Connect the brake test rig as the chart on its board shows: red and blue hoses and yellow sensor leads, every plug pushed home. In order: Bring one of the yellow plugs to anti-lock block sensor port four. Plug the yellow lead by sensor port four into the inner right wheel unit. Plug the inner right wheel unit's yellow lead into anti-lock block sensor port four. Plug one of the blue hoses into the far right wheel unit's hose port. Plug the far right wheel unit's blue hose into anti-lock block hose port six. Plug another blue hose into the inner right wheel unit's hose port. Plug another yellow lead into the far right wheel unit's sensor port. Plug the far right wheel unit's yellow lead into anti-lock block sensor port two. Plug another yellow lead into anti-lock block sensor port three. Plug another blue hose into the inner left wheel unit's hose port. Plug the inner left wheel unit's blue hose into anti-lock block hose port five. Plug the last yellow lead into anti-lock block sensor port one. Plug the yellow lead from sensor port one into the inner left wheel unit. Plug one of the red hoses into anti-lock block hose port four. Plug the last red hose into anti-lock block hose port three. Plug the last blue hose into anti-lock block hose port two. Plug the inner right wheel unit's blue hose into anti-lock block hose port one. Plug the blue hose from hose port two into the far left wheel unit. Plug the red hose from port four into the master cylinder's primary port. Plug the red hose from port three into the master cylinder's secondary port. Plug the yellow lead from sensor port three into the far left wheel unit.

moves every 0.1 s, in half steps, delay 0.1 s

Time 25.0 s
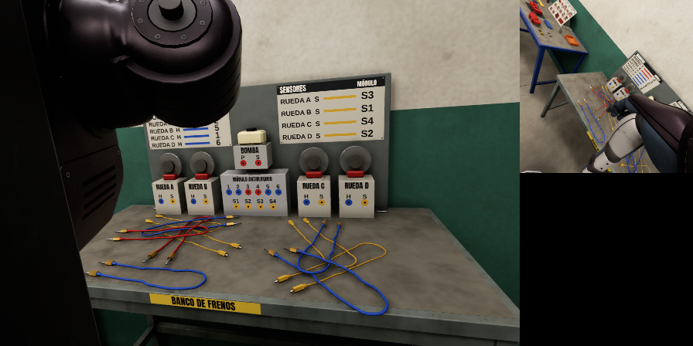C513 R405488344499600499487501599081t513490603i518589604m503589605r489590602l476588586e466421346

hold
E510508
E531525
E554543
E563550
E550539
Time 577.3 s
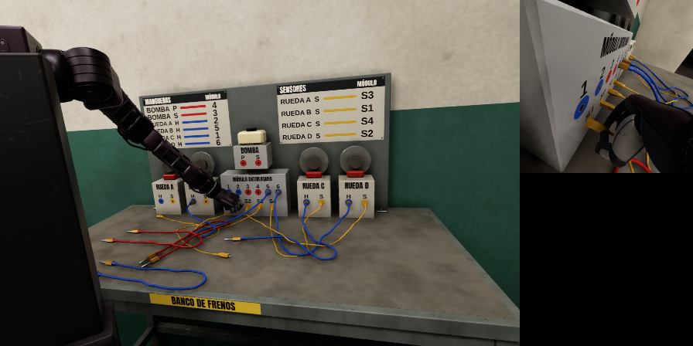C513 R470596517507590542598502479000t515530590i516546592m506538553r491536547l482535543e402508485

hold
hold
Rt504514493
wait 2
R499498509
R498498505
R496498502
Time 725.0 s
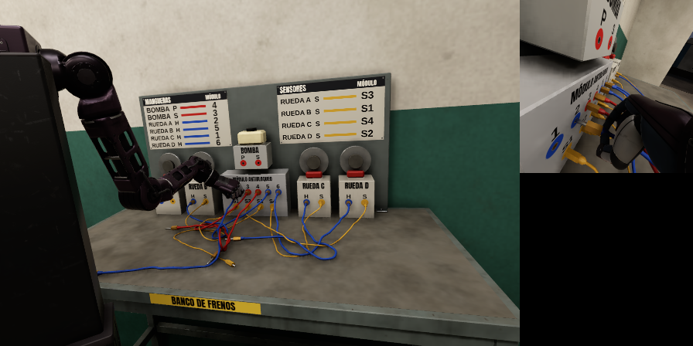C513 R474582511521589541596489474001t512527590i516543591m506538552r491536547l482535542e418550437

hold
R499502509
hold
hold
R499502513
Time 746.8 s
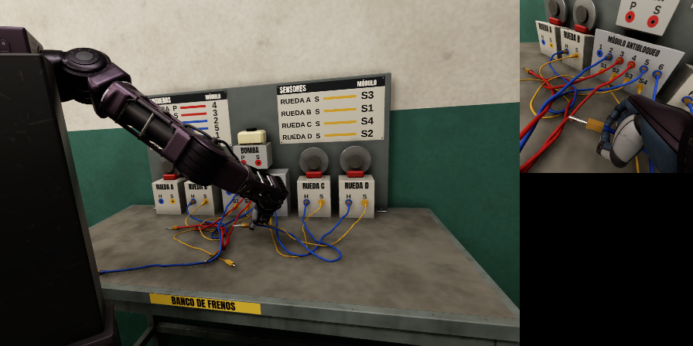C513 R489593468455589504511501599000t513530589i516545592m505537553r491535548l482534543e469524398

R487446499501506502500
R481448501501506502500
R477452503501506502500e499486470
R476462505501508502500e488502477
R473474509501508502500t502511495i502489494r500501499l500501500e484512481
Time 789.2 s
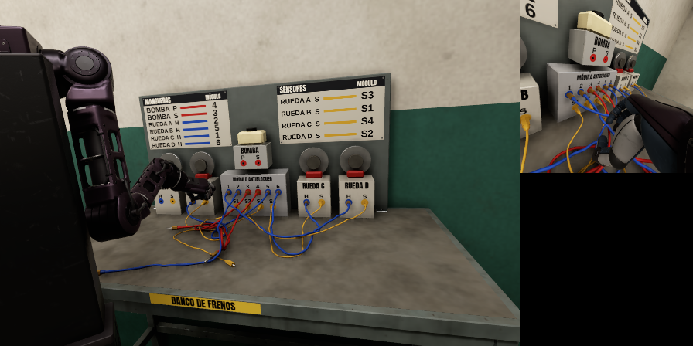C513 R449572486504586551596484521012t514522590i514557591m505537562r492534555l482533550e421550392

B493513550
B492515559
B491516563
B491515559
R500500502 B493512548
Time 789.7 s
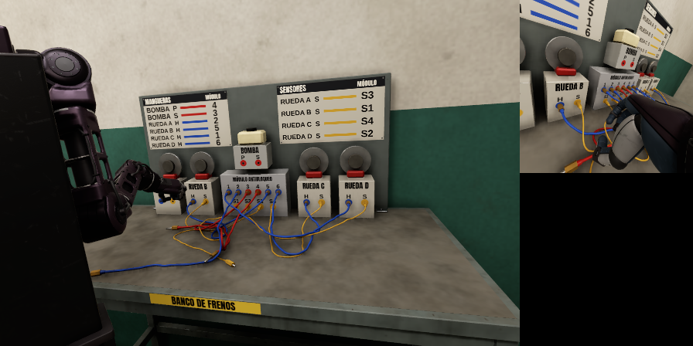C513 R421572490493586551590483540012t514522590i514557591m505537562r492534555l482533550e414550393

B496508534
B498504516
hold
hold
hold
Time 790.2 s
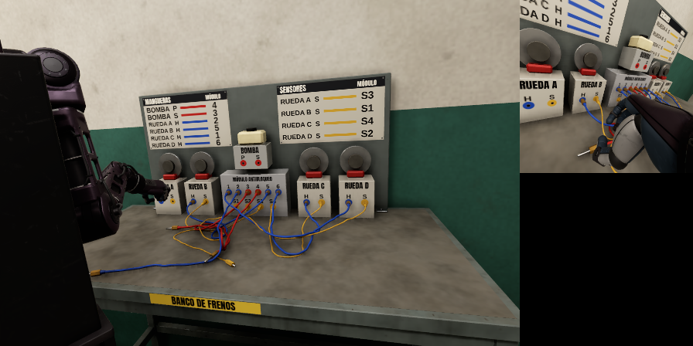C513 R410572491489586550587483547012t514522590i514557591m505537562r492534555l482533550e410550393

hold
hold
hold
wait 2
R498492500e500492500
R498476500e500476500
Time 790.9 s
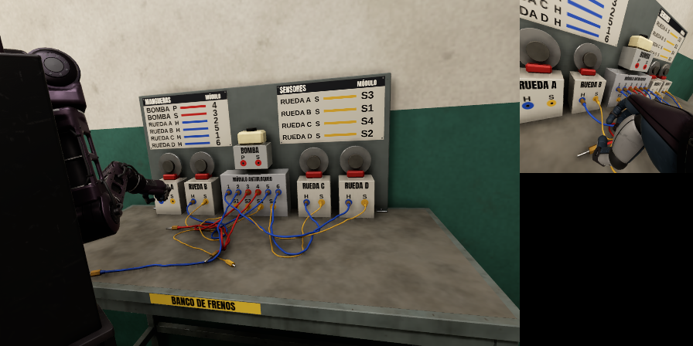C513 R410572491489586550587483547012t514522590i514557591m505537562r492534555l482533550e410550393

R498458498e500460500
R498450498e502454502
R498450498e502454502
R498458500e500456500
R498474500e500466500
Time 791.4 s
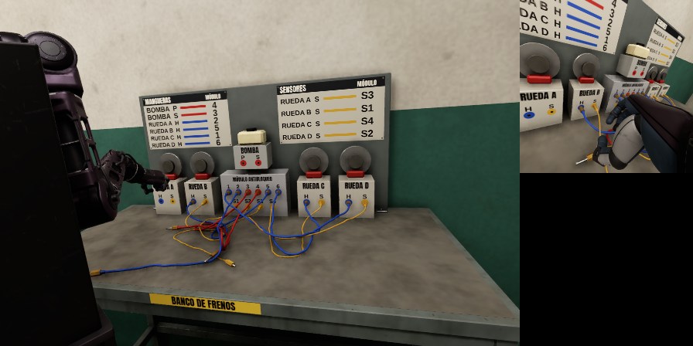C513 R410563491489586550587483547012t514522590i514557591m505537562r492534555l482533550e410541393

R496490500
hold
hold
hold
hold
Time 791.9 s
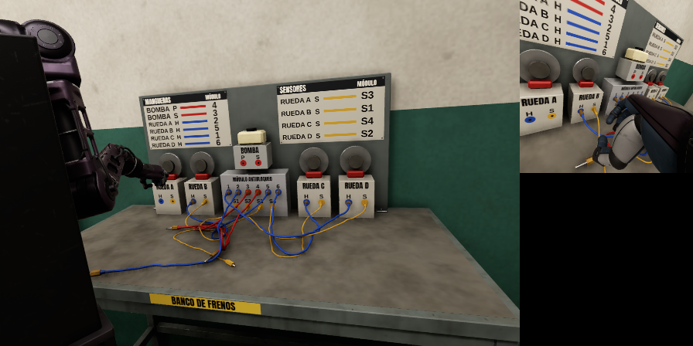C513 R410559491489586550587484547012t514522590i514557591m505537562r492534555l482533550e410537393

Re514498505
Re541492511
Re562486519
Re568482524
R496504494500496500500t500499500i500501500e566478518
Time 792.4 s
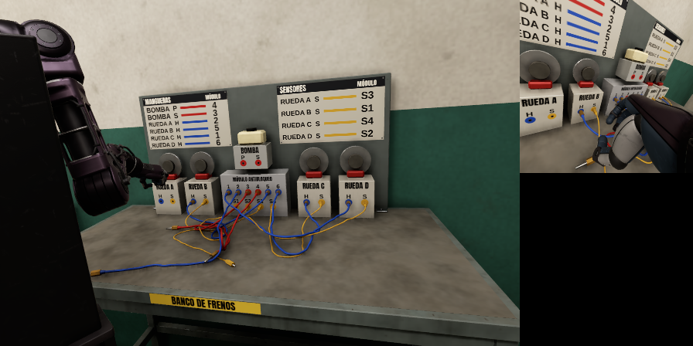C513 R410559491489586550587483547012t514522590i514557591m505537562r492534555l482533550e417536395

R488512481500490500500e554476501
R481522465498480500500e540474475
R474532450498472498500e538468457
R471538438500466498500e555456461
R468540436500464500500e566450476
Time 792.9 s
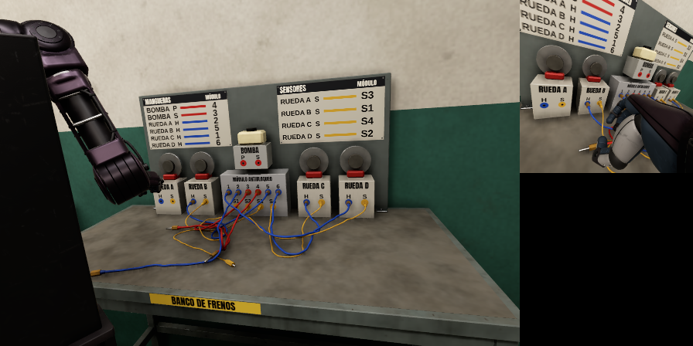C513 R406564483483586548578483560014t514521590i514558591m505537562r492534555l482533550e429530393

R469540438498462500500e556454477
R469538438498462500500e538460473
R469538438500462500500e526466470
R468538436500462498500e522468472
R473536438498462498500
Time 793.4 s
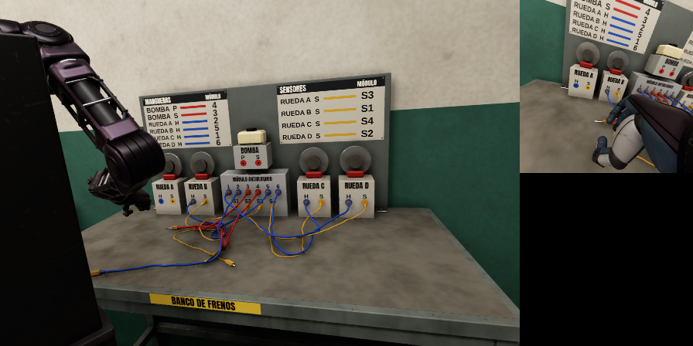C513 R398574467469586540555483582014t514521590i514558591m505537562r492534555l482533550e441519385

R479536440496462500500
R483536441494464501500
R485534441492464501500
R485532443490464499500
R485530443490464499500
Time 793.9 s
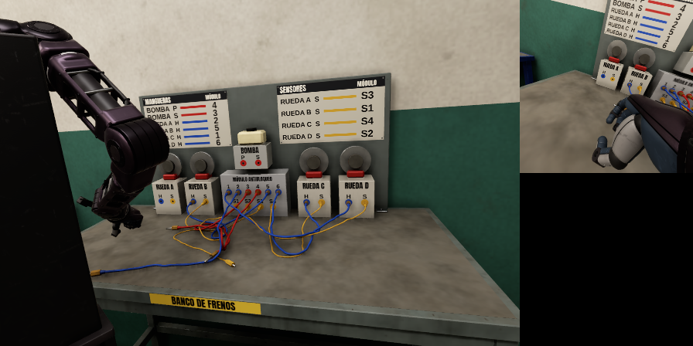C513 R394583452459588524526486596014t514521590i514558591m505537562r492534555l482533550e445513381

R483530443490464501500e523482514
R483530443488464501500e522488518
R483530443488464499500e518490519
R483528443488464499500e514494519
R484524449490468501500e512496521
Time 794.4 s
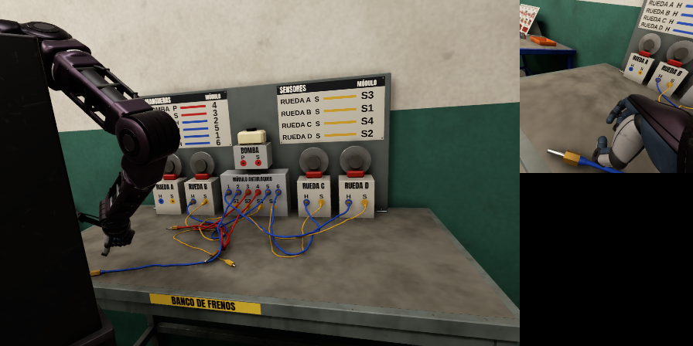C513 R390591437455589502495495600014t514521590i514558591m505537562r492534555l482533550e450509383

R487520461492474501500
R490512477496482500500
R493504489
R496500496
hold
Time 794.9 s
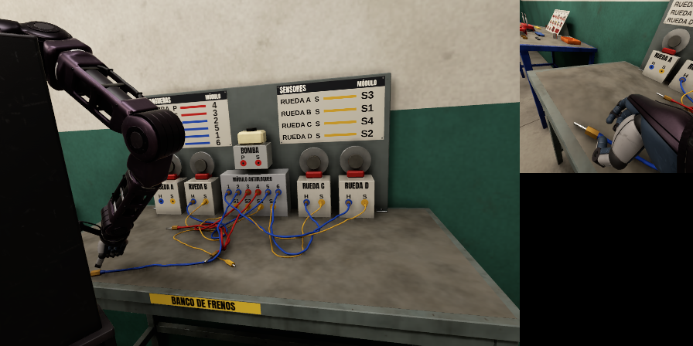C513 R388595429455589490478500598014t514521590i514558591m505537562r492534555l482533550e451509387

hold
R498502500
R496506502
R492508503500502498500
R492510503
R492512503
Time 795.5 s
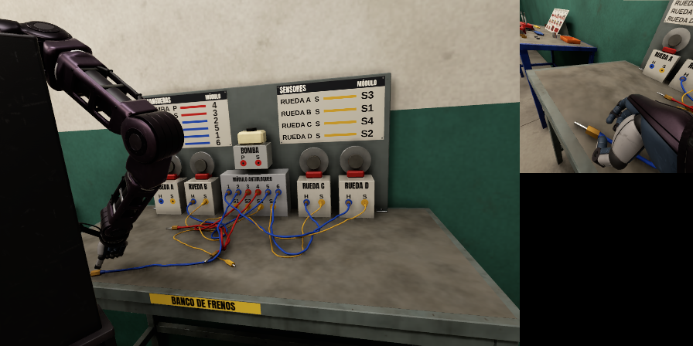C513 R387596430455589491479500598014t514521590i514558591m505537562r492534555l482533550e451509387

R494512503
R494510503
R494510503500502498500
R494512503
R494512503
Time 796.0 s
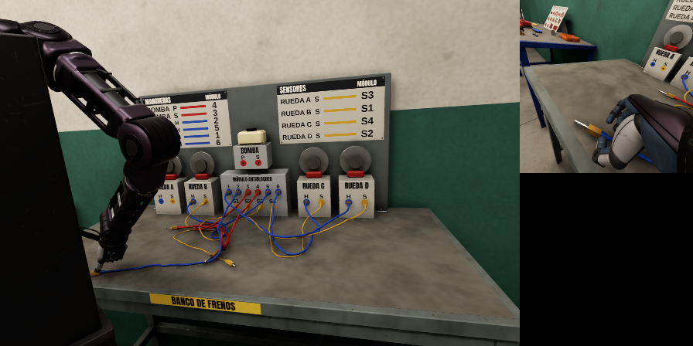C513 R386599430456589491480500598014t514521590i514558591m505537562r492534555l482533550e449512387

R494510503
R494510503498502498500
R494512503
R496512502
R498512500
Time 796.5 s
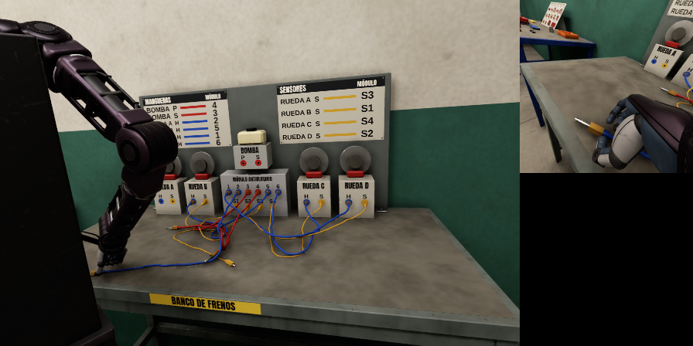C513 R385602431456589490481501598014t514521590i514558591m505537562r492534555l482533550e447514387

R498510498
R498508500
R498506500
R498506500
R498506500
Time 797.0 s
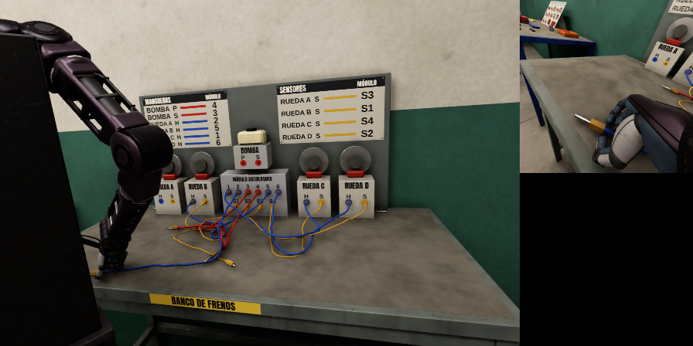C513 R386604431456589490481501598014t514521590i514558591m505537562r492534555l482533550e445516386

R496506500
R496504500
R498504500
R498504500
R498504500
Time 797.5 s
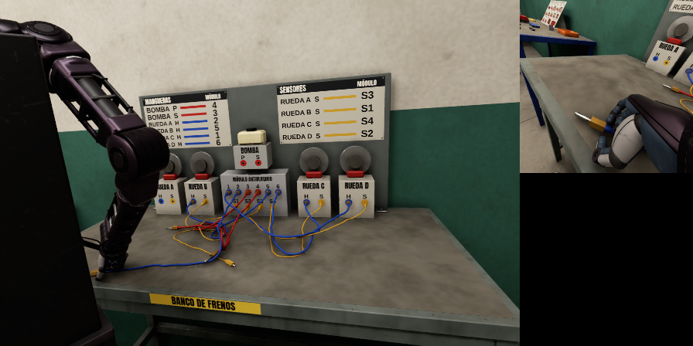C513 R386605431456589490481501598014t514521590i515558591m505537562r492534555l482533550e443517385

R498500500
hold
Ri499500501
hold
hold
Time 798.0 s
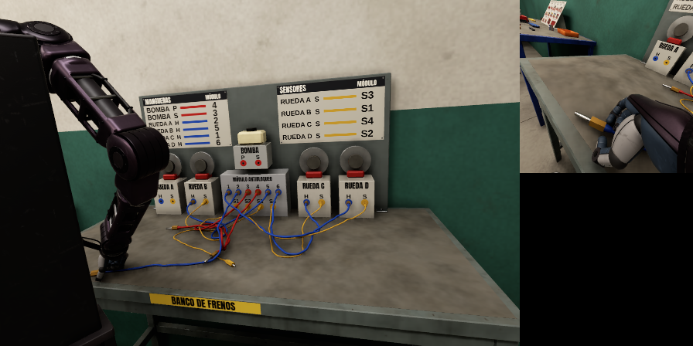C513 R386605431456589490481501598013t514521590i514557591m505537562r492534555l482533550e443517385

hold
Rt500505500i500495500
R500500500
hold
R500500502i500495500
Ri500495500
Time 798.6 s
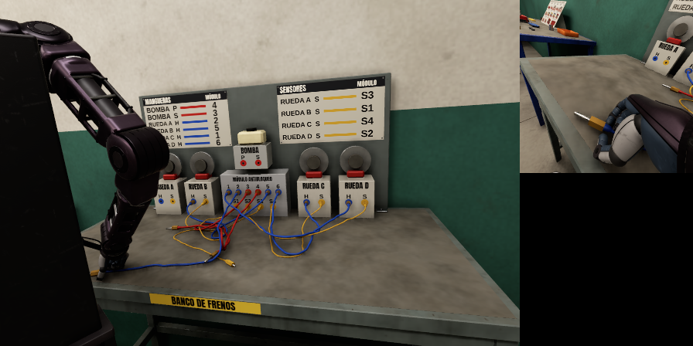C513 R386605431456590490481501598007t514526590i515553592m505537562r492534555l482533550e443516385

Rt500501500
Rt500502500i500495500
Rt500503500i500495500
Rt500504500i500497500
Rt501504498i501496497m500499499
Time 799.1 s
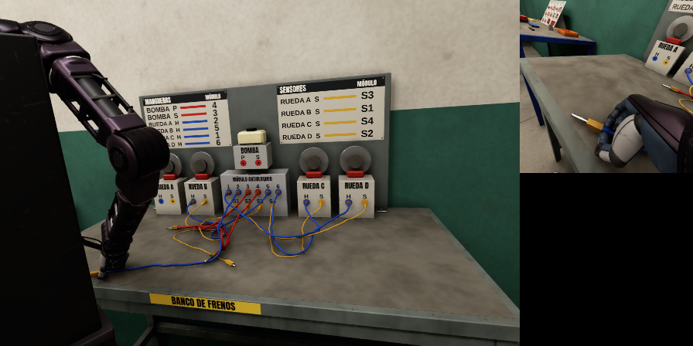C513 R386605431456589490481501598002t514527591i515547592m505537562r492534555l482533550e443516385

R496502498t501509495i502491494m500500497r500500498l500500498
Rt502511493i503489492
Rt501507496i501493495m500500497r500500497l501500498
Rt501506498i501494497m500500497l501500498
Rr500500498
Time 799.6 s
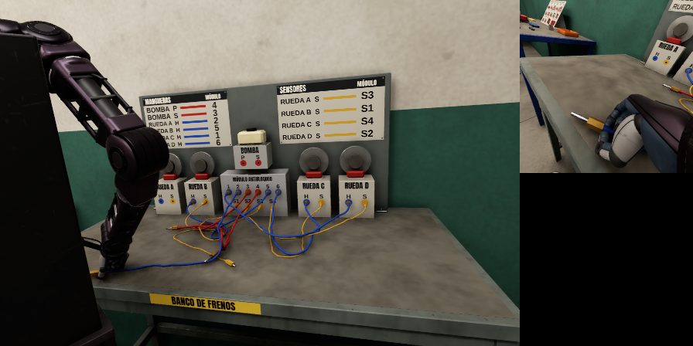C513 R386605431456590490481501598000t515529589i516546590m506537559r492534553l482533548e443517385

Ri501494498m500500497r500500498l500500498
R498500500t501506498i501494498
Rt500503499i500498499m500500501r499500500l500500501
Rt500499500i499505500m500499503r500500502l500500503
Rt500497500i499508500m500498504
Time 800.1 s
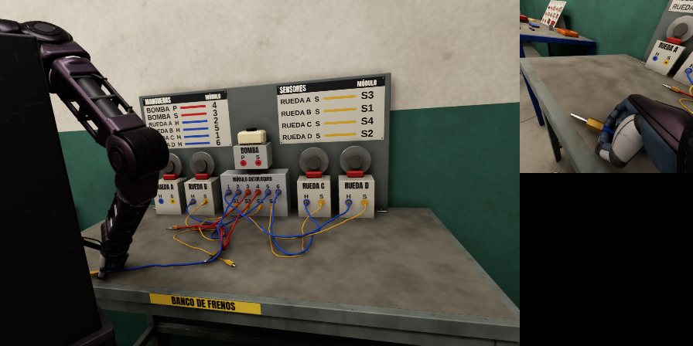C513 R386605431456589490481501598000t515528590i516546592m506537556r492533551l483533546e443516384

Rt500496500i499508500m500499504r500501503
Ri499506500m500500502r500501503l500500501
Rm500501503r500500502l500500501
Ri500503501l500500501
hold
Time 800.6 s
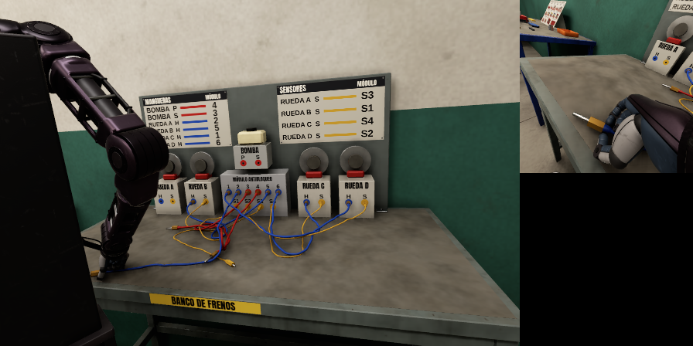C513 R386605431456590490481501598008t514525590i515555591m506536561r492534555l482533549e443516384

Rt500503499i500498499m500501500
Rt500505499i500495499m500500497r500500498l500500498
R496498500
R496496500t501504499i501495499m500500497r500500497l501500498
R498496500t500497501i500502501m500500502r500500502l500500501
